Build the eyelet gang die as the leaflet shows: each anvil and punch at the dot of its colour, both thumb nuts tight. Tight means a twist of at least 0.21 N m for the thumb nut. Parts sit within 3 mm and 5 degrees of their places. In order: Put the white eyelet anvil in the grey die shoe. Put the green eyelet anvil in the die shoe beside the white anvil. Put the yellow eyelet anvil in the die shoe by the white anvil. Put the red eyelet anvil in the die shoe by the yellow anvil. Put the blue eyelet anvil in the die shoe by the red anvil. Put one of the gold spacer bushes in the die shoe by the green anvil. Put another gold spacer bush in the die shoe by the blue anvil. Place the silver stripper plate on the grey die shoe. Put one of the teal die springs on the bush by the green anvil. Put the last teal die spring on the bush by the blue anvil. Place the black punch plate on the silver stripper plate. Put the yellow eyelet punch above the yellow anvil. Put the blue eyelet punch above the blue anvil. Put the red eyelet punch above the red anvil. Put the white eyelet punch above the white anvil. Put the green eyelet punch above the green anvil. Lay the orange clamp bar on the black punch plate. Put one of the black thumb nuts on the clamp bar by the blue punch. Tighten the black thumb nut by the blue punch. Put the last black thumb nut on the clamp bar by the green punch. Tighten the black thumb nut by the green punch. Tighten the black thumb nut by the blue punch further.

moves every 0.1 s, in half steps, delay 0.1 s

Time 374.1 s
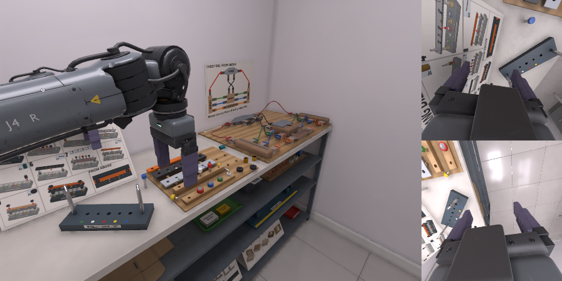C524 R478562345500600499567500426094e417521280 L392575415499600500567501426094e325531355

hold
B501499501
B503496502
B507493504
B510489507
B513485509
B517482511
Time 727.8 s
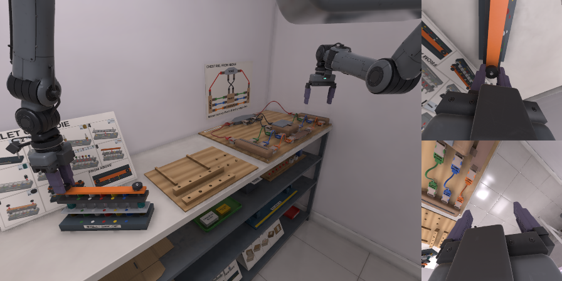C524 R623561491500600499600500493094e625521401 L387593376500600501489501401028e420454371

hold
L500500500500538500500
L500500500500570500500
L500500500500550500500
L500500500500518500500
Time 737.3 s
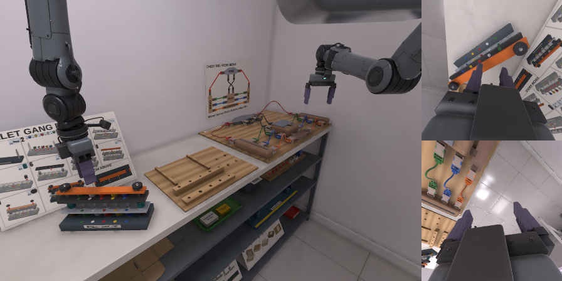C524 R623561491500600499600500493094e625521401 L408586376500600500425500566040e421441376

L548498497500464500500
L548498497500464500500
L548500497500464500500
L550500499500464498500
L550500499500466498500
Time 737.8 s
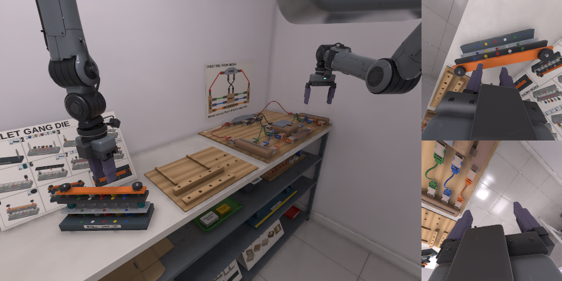C524 R623561491500600499600500493094e625521401 L421585376500600500407500536040e421440376

L550500499500466500500
L550502499500464500500
L550502499500464500500
L550500501500464500500
L548502501500464500500
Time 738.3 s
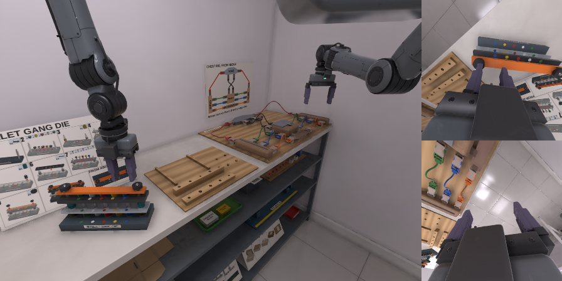C524 R623561491500600499600500493094e625521401 L435585376500600500400500503040e421441375

L534520501500470500500
L520536500500478500500
L506536499500484500500
L500528500500490500500
L500514500
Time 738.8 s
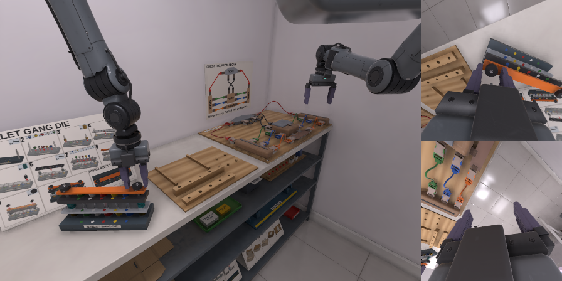C524 R623561491500600499600500493094e625521401 L441592376500600500402500479040e420448373

L500504500
hold
hold
L500500500500500500460
hold
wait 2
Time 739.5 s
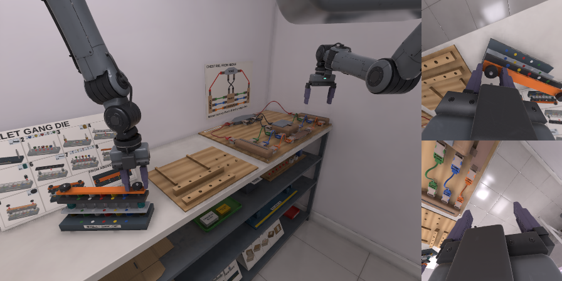C524 R623561491500600499600500493094e625521401 L441593376500600500402500479040e420450372

hold
L500500500500500500500
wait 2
L498500500500520500500
L498500500500536500500
L498500500500526500500
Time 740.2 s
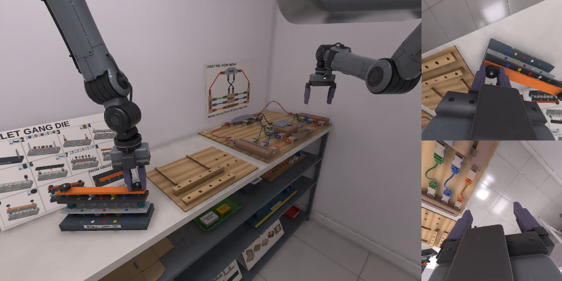C524 R623561491500600499600500493094e625521401 L441593376500600500401500484028e420450372

hold
hold
L498500500500520500500
L498500500500536500500
L498500500500526500500
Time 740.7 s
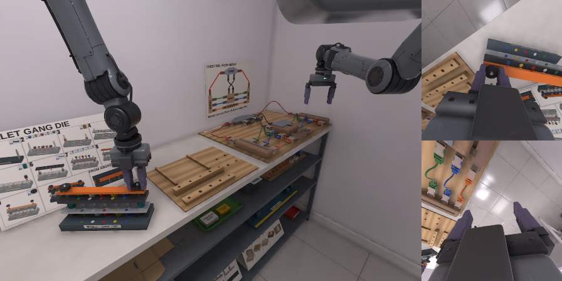C524 R623561491500600499600500493094e625521401 L442593376500600500400500501028e420450372

L498500500500510500500
hold
hold
L498500500500520500500
L498500500500536500500
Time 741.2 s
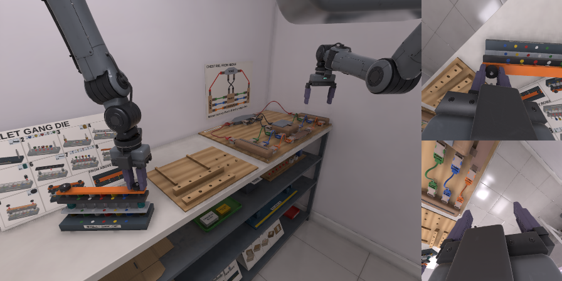C524 R623561491500600499600500493094e625521401 L442593376500600500401500513028e420450372

L498500500500526500500
L498500500500510500500
hold
hold
L498500500500520500500
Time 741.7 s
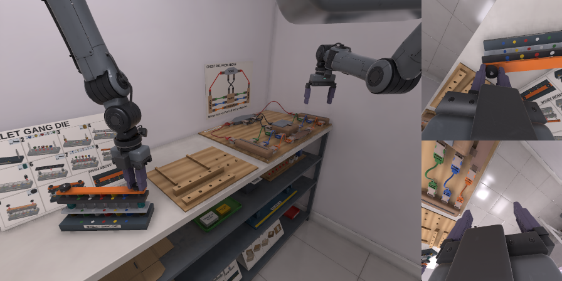C524 R623561491500600499600500493094e625521401 L442593376500600500405500530028e420450372

L498500500500536500500
L498500500500526500500
L498500500500510500500
hold
hold
